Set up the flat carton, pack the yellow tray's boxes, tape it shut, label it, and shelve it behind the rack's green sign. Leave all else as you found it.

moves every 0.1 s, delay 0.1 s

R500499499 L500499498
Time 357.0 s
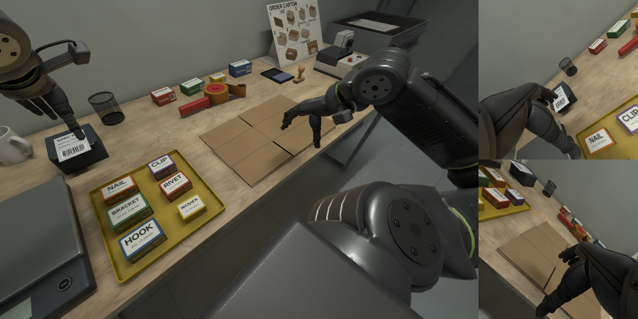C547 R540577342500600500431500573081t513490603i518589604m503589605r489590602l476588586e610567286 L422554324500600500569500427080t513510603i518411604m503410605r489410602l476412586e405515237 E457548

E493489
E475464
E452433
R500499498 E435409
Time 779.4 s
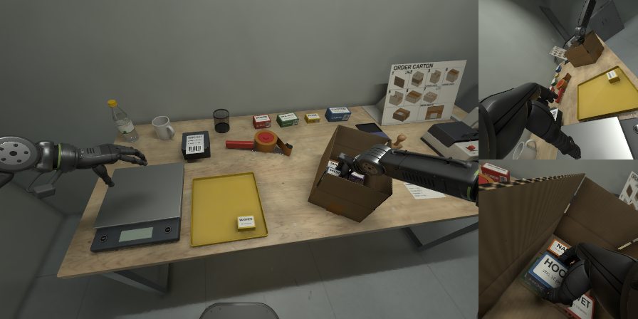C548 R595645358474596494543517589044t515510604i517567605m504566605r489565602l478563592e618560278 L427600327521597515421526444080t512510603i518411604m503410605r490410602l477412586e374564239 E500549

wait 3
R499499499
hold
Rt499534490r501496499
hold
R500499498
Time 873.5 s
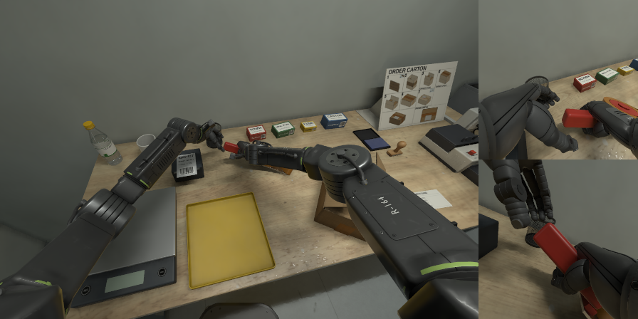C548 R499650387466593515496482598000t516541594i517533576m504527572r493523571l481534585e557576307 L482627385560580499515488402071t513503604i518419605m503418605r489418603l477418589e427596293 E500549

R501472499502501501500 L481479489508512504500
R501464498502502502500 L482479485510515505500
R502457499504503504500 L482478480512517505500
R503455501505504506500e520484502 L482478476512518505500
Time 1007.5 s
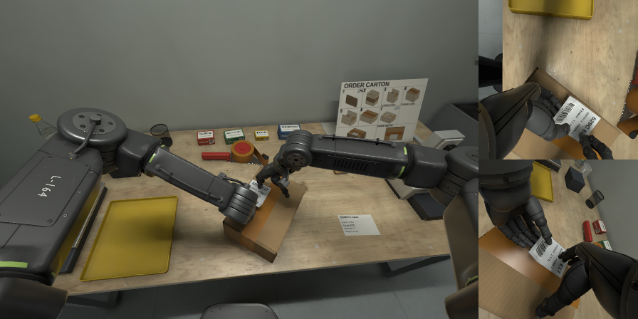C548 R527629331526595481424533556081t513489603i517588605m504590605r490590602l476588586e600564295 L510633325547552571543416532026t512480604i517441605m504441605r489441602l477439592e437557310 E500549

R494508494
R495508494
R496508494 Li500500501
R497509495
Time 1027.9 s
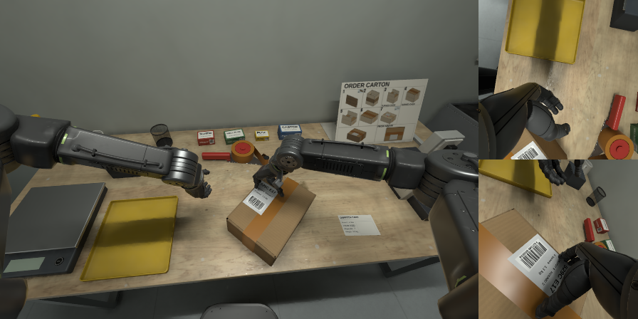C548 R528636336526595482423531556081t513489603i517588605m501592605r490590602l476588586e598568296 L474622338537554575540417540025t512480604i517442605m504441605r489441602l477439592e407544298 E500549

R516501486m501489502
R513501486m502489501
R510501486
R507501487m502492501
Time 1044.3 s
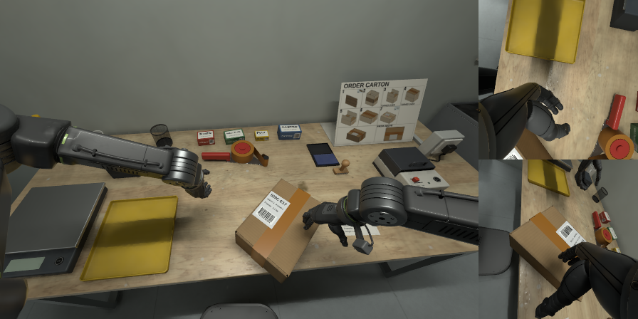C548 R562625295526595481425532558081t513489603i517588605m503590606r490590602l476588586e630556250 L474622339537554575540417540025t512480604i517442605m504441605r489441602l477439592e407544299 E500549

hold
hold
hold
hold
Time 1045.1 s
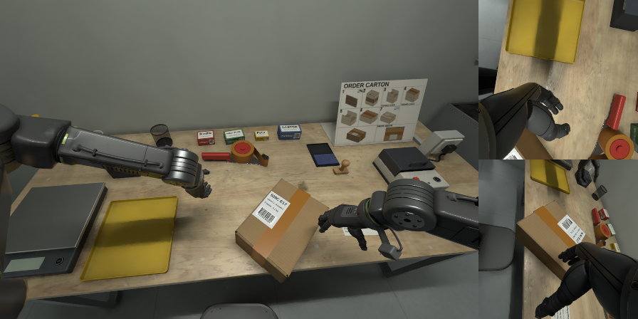C548 R568623293526595480425533558081t513489603i517588605m503590606r490590602l476588586e631555245 L474622339537554576540417540025t512480604i517442605m504441605r489441602l477439592e407544299 E500549

E480493
E453483
E421471
E391460
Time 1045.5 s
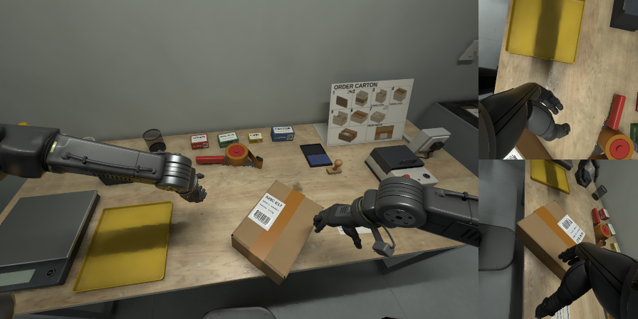C546 R561624299528595483420533550081t513489603i517588605m503590606r490590602l476588586e628555258 L463623335528554579535417544025t512480604i517442605m504441605r489441602l477439592e400545288 E494546

E366451
E348444
E338441
E338441
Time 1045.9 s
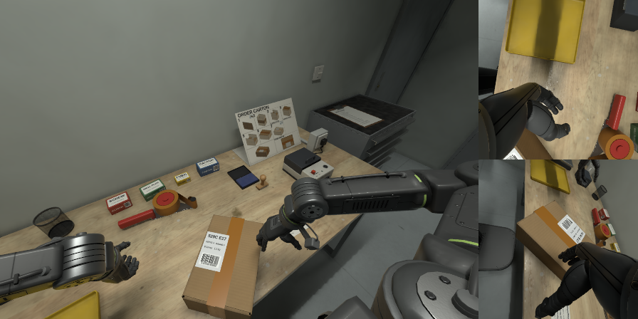C534 R515629318533595501405533499081t513489603i517588605m503590606r490590602l476588586e594560319 L413627296482554582507417556025t512480604i517442605m504441605r489441602l477439592e385549223 E462535

E348444
E367451
E393461
E426473
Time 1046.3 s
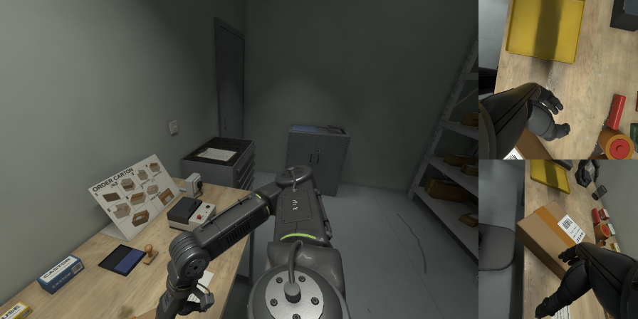C521 R459634307526595520424533443081t513489603i517588605m503590606r490590602l476588586e523565354 L391632229437554556472417549025t512480604i517442605m504441605r489441602l477439592e411555153 E425521

hold
hold
hold
hold
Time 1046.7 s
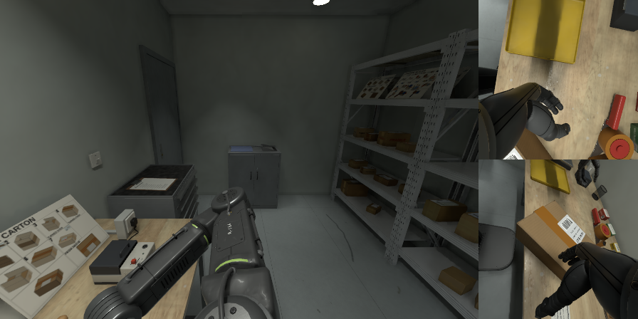C517 R445635297522595524436533430081t513489603i517588605m503590606r490590602l476588586e498567356 L392634207428554542463417543025t512480604i517442605m504441605r489441602l477439592e427556137 E414517

hold
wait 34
E506500
E521500
E541500
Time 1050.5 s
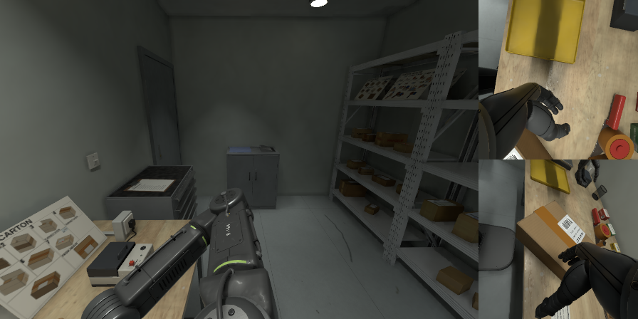C517 R446636298522595524435533431081t513489603i517588605m503590606r490590602l476588586e500567356 L392634209428554544464417544025t512480604i517442605m504441605r489441602l477439592e425556138 E416517

E565500
E588500
E610500
E629500
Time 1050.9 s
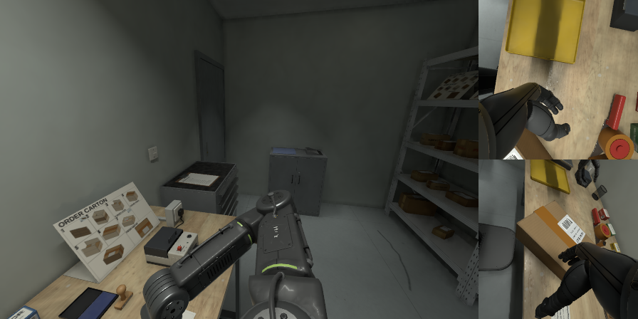C517 R472636312529595516416533456081t513489603i517588605m503590606r490590602l476588586e542567350 L392634245446554565480417553025t512480604i517442605m504441605r489441602l477439592e401556168 E434517

E647500
E662500
E674500
E682500
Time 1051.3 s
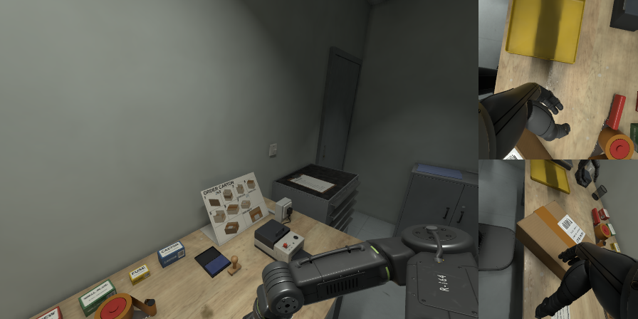C517 R531635312532595495407533516081t513489603i517588605m503590606r490590602l476588586e609567299 L427634309497554584516417554025t512480604i517442605m504441605r489441602l477439592e386556242 E472517

E687500
E689500
E688500
E682500
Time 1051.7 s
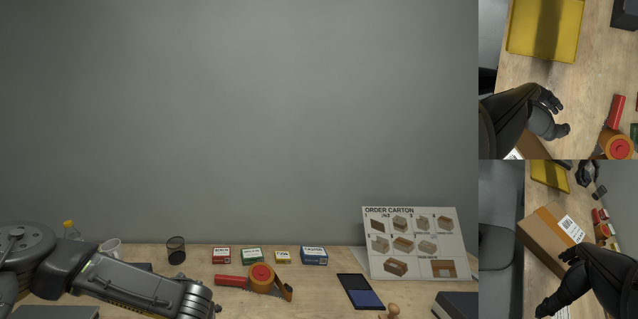C517 R584635266519595473446533578081t513489603i517588605m503590606r490590602l476588586e629567201 L508634338558554561550417526025t512480604i517442605m504441605r489441602l477439592e432556320 E518517

E673500
E661500
E647500
E629500
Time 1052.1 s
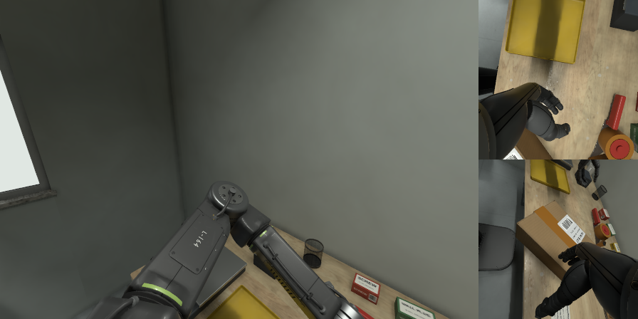C517 R590636203497595468510533594081t513489603i517588605m503590606r490590602l476588586e581567124 L579634307584554508555417487025t512480604i517442605m504441605r489441602l477439592e510556343 E558517

E609500
E586500
E563500
E538500
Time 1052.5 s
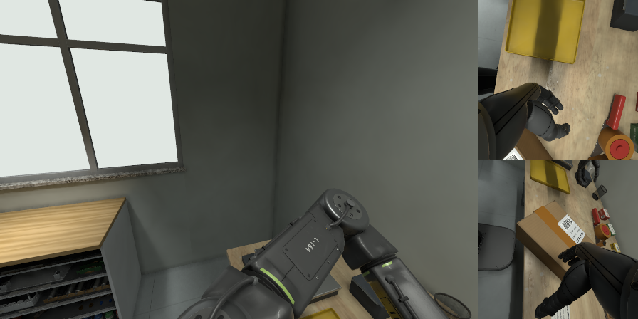C517 R573636170484595472547533582081t513489603i517588605m503590606r490590602l476588586e534567101 L605634269580554474545417466025t512480604i517442605m504441605r489441602l477439592e556556330 E582517

hold
hold
hold
hold
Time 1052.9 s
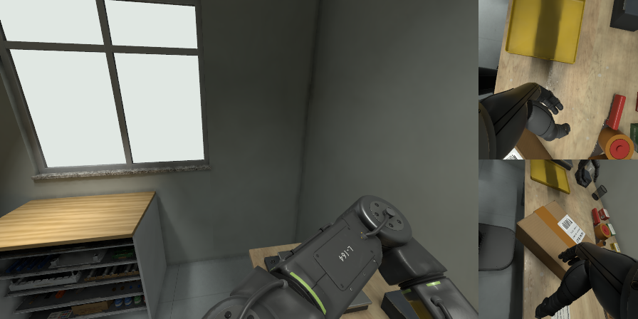C517 R569636165482595473553533579081t513489603i517588605m503590606r490590602l476588586e525567099 L608634262578554469543417463025t512480604i517442605m504441605r489441602l477439592e563556326 E586517

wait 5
B499502497
B497506488
B495511475
B493517463
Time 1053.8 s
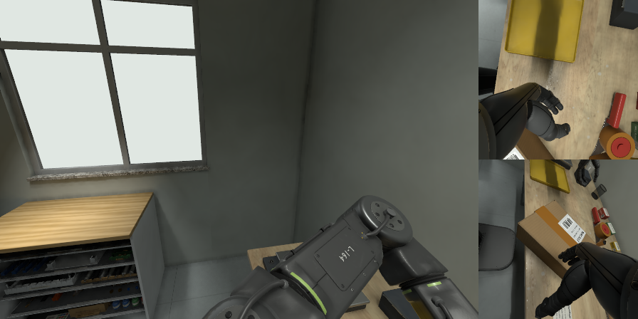C516 R569636166482595473552533579081t513489603i517588605m503590606r490590602l476588586e525567100 L607634262578554469543418463025t512480604i517442605m504441605r489441602l477439592e562556327 E586517

B491522452
B489527442
B487531434
B486534428
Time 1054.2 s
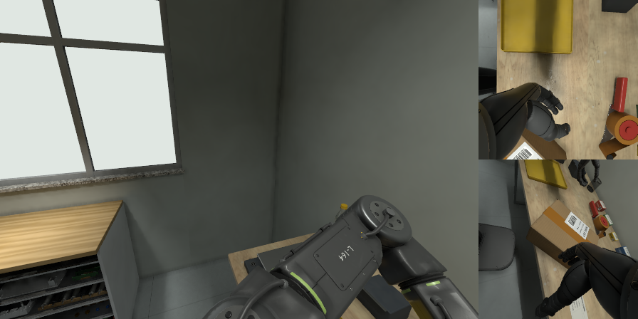C516 R569636166482595473552532579081t513489603i517588605m503590606r490590602l476588586e525567100 L608634262578554469543417463025t512480604i517442605m504441605r489441602l477439592e563556327 E586517

B486536423
B486537421
B485537421
B485536422
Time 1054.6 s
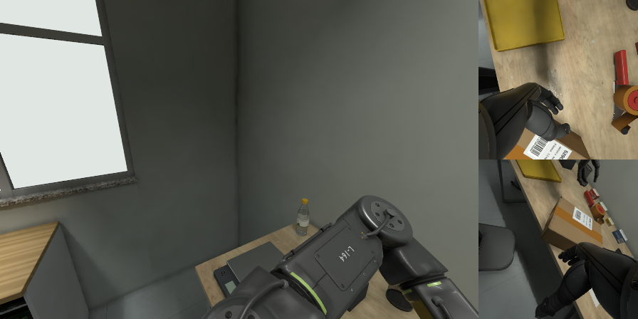C517 R569636166482595473553532579081t513489603i517588605m503590606r490590602l476588586e526567099 L608634262578554469543417463025t512480604i517442605m504441605r489441602l477439592e563556326 E586517

B486535426
B487532432
B489528440
B490523449
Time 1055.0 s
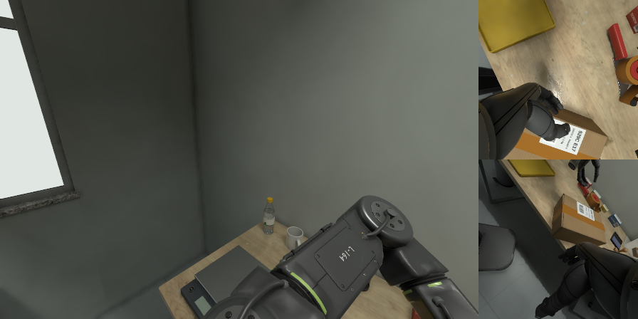C517 R569635165482595473553533579081t513489603i517588605m503590606r490590602l476588586e526567099 L608634262578554469543417463025t512480604i517442605m504441605r489441602l477439592e564556326 E586517

B492519459
B494513471
B497507484
hold
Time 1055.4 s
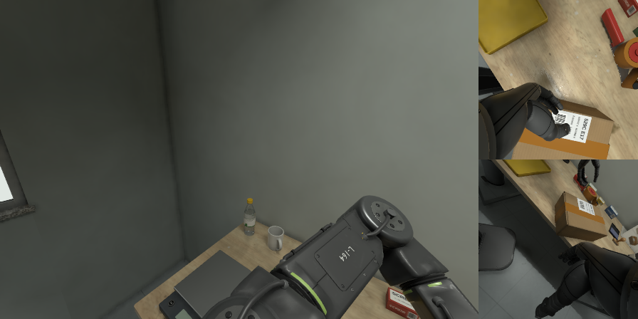C517 R569635165482595473553533579081t513489603i517588605m503590606r490590602l476588586e526567099 L608634262578554469543417463025t512480604i517442605m504441605r489441602l477439592e564556325 E586517

hold
hold
hold
hold
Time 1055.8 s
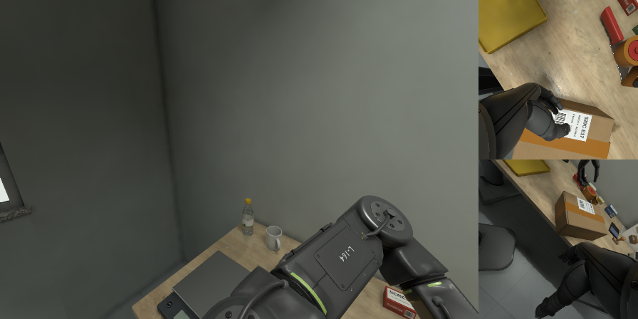C516 R569636166482595473552533579081t513489603i517588605m503590606r490590602l476588586e525567099 L608634262578554469543418463025t512480604i517442605m504441605r489441602l477439592e563556326 E586517

hold
E498500
E489500
E472500
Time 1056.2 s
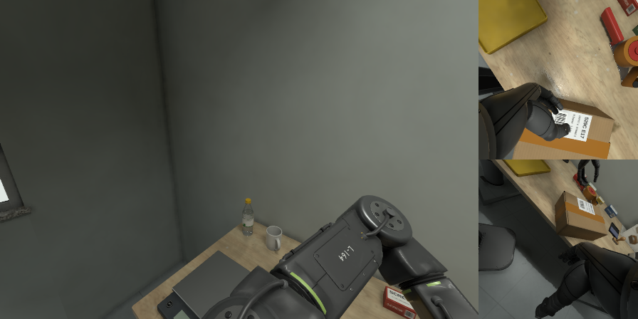C517 R570636166483595472552533579081t513489603i517588605m503590606r490590602l476588586e527567099 L607634263578554470543417464025t512480604i517442605m504441605r489441602l477439592e562556327 E585517

E449500
E426500
E403500
E382500
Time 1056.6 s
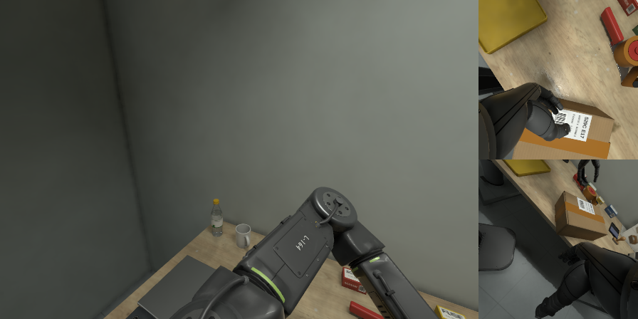C517 R583636186490595469529533590081t513489603i517588605m503590606r490590602l476588586e559567110 L594634289584554491551417476025t512480604i517442605m504441605r489441602l477439592e534556339 E570517

E363500
E347500
E333500
E322500
